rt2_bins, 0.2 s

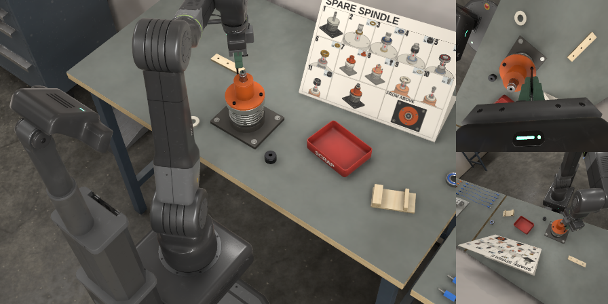R 491 163 200, 0 0 -100, 73 68 0, 4. Base. Camera -405 -671 1349, 43 45 -78, 64 -77 -9

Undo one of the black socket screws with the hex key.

0 126 127 128 128 128 38 255 128 128 128
